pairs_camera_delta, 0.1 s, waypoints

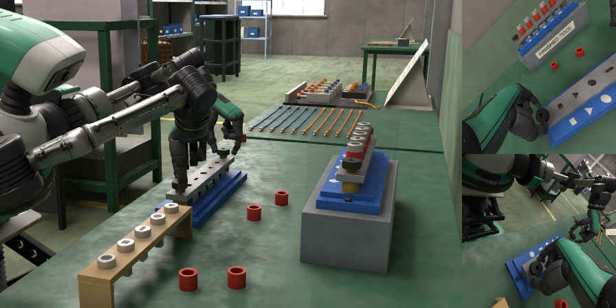R -98 53 1075, -1 97 26, -20 -25 95, 19, tips 15 23 124, 15 71 125, 6 43 74, -10 41 65, -21 39 58. L -15 -13 1317, -2 97 25, -93 -11 36, 19, tips 15 -23 124, 15 -71 125, 7 -43 74, -10 -40 65, -21 -39 59. Base. Camera 410, 0 -97 -26

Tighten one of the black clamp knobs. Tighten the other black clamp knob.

R: position x=+0 y=-1 z=+1 rotation rx=+0.2 ry=-26.7 rz=-6.7 grip=-7 thumb thumb_x=+0 thumb_y=+4 thumb_z=+0 index index_x=+0 index_y=-5 index_z=+0 middle middle_x=+0 middle_y=+0 middle_z=+1 ring ring_x=+0 ring_y=+0 ring_z=+1 little little_x=+0 little_y=+0 little_z=+1 | L: position x=+0 y=+0 z=+0 rotation rx=+0.8 ry=-25.7 rz=-6.9 grip=-2 thumb thumb_x=+0 thumb_y=+1 thumb_z=+0 index index_x=+0 index_y=+5 index_z=+0 middle middle_x=+0 middle_y=+0 middle_z=+1 ring ring_x=+0 ring_y=+0 ring_z=+1 little little_x=+0 little_y=+0 little_z=+1 | base forward=+0 left=+0 turn_left=+0.0
